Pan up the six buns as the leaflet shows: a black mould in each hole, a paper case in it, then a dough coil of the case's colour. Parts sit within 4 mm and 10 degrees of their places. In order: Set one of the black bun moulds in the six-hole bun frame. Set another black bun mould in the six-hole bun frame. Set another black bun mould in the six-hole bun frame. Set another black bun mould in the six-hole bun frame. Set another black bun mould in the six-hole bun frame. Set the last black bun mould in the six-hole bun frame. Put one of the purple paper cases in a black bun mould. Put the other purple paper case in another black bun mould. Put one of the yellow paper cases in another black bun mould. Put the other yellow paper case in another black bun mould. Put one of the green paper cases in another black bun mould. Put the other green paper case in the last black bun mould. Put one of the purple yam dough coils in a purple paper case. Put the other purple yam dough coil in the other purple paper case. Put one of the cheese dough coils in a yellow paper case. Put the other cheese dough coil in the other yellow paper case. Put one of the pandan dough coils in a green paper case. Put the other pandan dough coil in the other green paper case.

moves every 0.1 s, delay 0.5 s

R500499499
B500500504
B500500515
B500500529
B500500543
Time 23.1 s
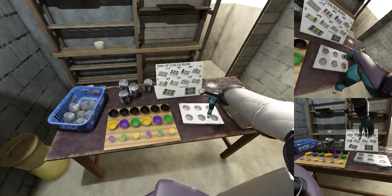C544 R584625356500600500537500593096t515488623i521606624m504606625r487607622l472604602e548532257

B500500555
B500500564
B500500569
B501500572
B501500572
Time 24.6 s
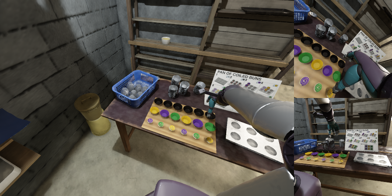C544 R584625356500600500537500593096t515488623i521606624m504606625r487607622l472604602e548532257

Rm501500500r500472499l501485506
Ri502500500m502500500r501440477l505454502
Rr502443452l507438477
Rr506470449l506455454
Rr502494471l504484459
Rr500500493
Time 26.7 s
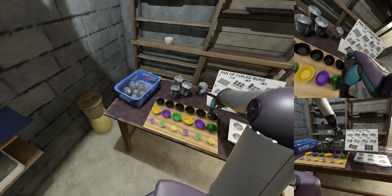C544 R600642368499600500557501582091t515494624i523599625m506600625r491540566l479539560e553539279

R512520507501505499500
R506513503
R502507501
hold
hold
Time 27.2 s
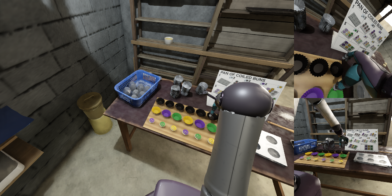C544 R616661378499600500573501568091t515494624i523599625m506600625r491540566l479539560e557555302

hold
hold
hold
R500499498
hold
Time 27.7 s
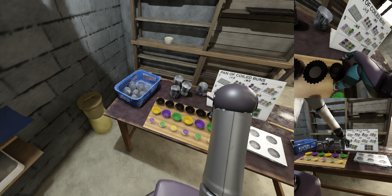C544 R618666380500600500575500566091t515494624i523599625m506600625r491540566l479539560e557558305

hold
R501499498
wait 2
R502507499
R503515499
R505523499
R506525499
R505521499
R503516498
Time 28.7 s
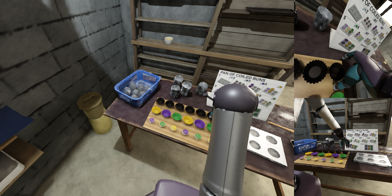C544 R618666379500600500575500566091t515494624i523599625m506600625r491540566l479539560e557558305

R501508499500500500500
hold
R500500499
hold
hold
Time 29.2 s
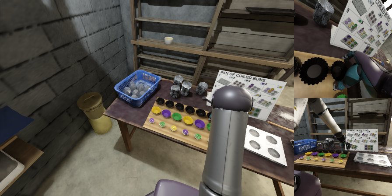C544 R620675379500600500575500566091t515494624i523599625m506600625r491540566l479539560e559563309

Rt500512500i501488500m500488500
hold
Rt500510500i500489500m500488500
Rm501495500
Rt500498500i500501500m501495500
Rt500503500i500499500m500499500
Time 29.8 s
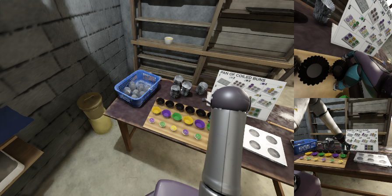C544 R620677379500600500575500566084t515497625i524596626m506597625r491540566l479539560e559565310

Rt500506500i500498500r500500497l500500498
hold
Ri500497500m500498500r500500497l500500497
Rr499500497
Rl500501498
Ri499497500r500501498
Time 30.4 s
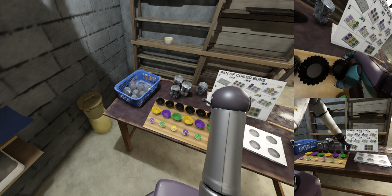C544 R620677379500600500575500566067t515505624i524588625m506586625r491540566l479539559e559565310

hold
hold
R501492499
R502484498
R506474496500501500500
R511469493500502500500
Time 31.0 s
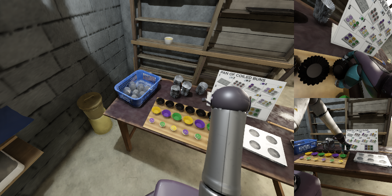C544 R620677379500600500575500566066t515506624i524588625m506585626r490541561l479540556e559565310

R522469488500504500500
R534473481500507500500
R546481473500510500500
R553487468500511500500
R557493467500511500500
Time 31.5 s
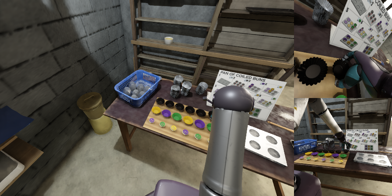C544 R621673379500600500576500565066t515506624i524587625m506585626r490541561l479540556e559562308

R558496467500512500500
R557499467500512500500
R556499468500512500500
R555499468500511500500
R556498469500511500500
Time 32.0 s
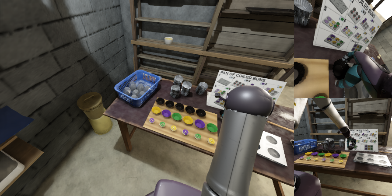C544 R639662369500600500583500555066t515506624i524587625m506585626r490541561l479540556e568558301

R557497470501511499500
R557497471500511499500
R556499472500510500500
R554502473500509500500
R550506473500508500500
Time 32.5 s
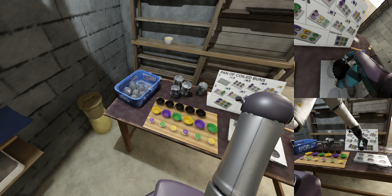C544 R664661355500600500592500540066t515506624i524587625m506585626r490541561l479540556e580562299

R543509476500507499500
R533510481501506499500
R523511487501504499500
R513509492
R506507495
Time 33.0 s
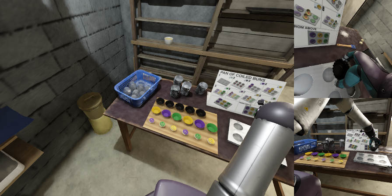C544 R688661343499600500597501525066t515506624i524587625m506585626r490541561l479540556e594571296

hold
R499501498500501500500
hold
hold
hold
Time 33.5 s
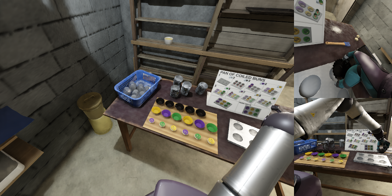C544 R701666337500600500598500519066t515506624i524587625m506585626r490541561l479540556e601578294

hold
hold
R498498500
hold
hold
hold
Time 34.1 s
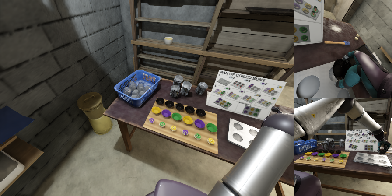C544 R701667336500600500598500518066t515506624i524587625m506585626r490541561l479540556e601578295

R498506498
R498514497
R497521496
R498522496
R498520496
R499516497
R499511498
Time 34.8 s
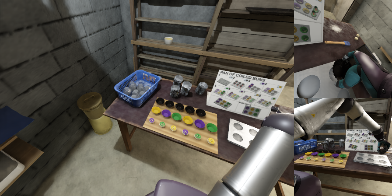C544 R700669336500600500598500518066t515506624i524587625m506585626r490541561l479540556e601579295

hold
R499502499
hold
hold
Rt500502500i500499500m500499500
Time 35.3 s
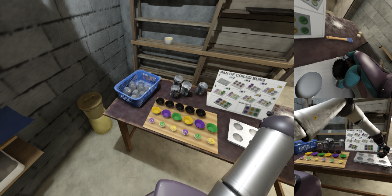C544 R700677335500600500598500518066t515506624i524587625m506585626r490541561l479540556e602582296

R499498499t500499500i500499500m500499500
Rt500498500i500502500m500502500
Rt500496500i500504500m500505500
Rt500490500i500511500m500513500r500500501l500500501
Rt500489500i500511500m500512500r500500502l500499502
Rt500494500i500507500r500499503l500499503
R499497500i500501500r500499503
R499491499
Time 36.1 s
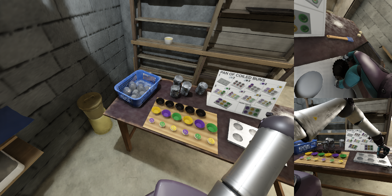C544 R700678335500600500598500518069t515504624i524589625m506586626r490541561l479540556e602583296

R498483500r500500502l501500501
R494472502500499500500
R487465507500498500500
R473465515500496500500
R459471522500494500500
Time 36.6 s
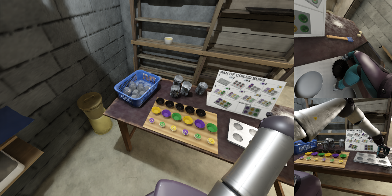C544 R700677335500600500598500518091t515493624i524600625m506599626r491540564l478539558e602582296

R448481527500491500500
R442489528500490500500
R440495529500490500500
R440498530500490500500
R440500532499489500500
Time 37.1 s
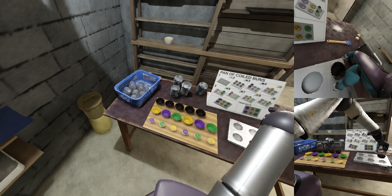C544 R694665338500600500598500521091t515494624i524599625m506599626r491540566l479539559e595572296

R440501533500488500500
R439501533500488501500
R438501531500488501500
R438500530500488500500
R438499529500488500500
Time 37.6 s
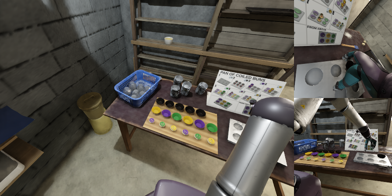C544 R672662350500600500594500533091t515494624i524599625m506599626r491540566l479539559e583563298

R439498529500488500500
R440498529500488501500
R440498530500487501500
R441498531500487500500
R445500529500488500500
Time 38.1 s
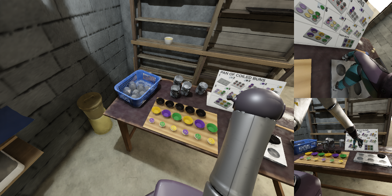C544 R645662364500600500587500550091t515494624i524599625m506599626r491540566l479539559e569558301

R450504525500490500500
R460507519500492501500
R470508514500494500500
R483508508500496500500
R491507503
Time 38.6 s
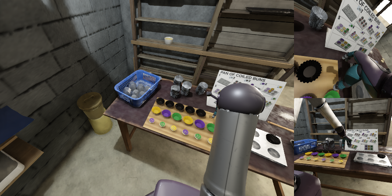C544 R616662380500600500574500567091t515494624i524599625m506599626r491540566l479539559e554556303

hold
hold
hold
hold
hold
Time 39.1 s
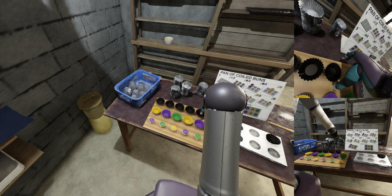C544 R602665387501600499567500574091t515494624i524599625m506599626r491540566l479539559e549558306

R502499499
hold
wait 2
R501506499
R502514499
R502523500
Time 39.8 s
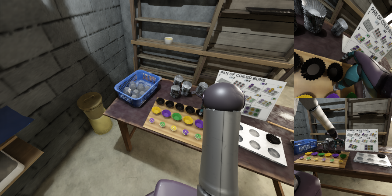C544 R602666387500600500567500574091t515494624i524599625m506599626r491540566l479539559e549558306

R502526501
R500523501
R500517500
R499509499
hold
hold
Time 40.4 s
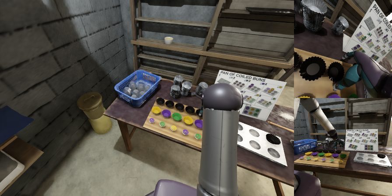C544 R602671387500600499567500574091t515494624i524599625m506599626r491540566l479539559e550562310

hold
Rt500505500i500494500m500495500
Rt500512500i500488500m500489500
Rt500511500i500488500m500489500
Rt500510500i500489500m500488500
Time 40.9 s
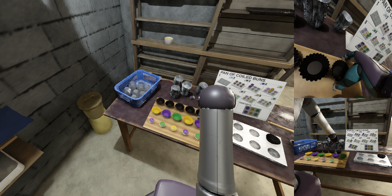C544 R602677388500600500567500574091t515494624i524599625m506599626r491540566l479539559e550565312

Rt500503500i500495500m500495500
Rt500498500i500501500m500495500
Rt500504500i500499500m500500499r500500499
Rr500500498l500500498
Ri500497500r500500497
Rm500498500l500500497
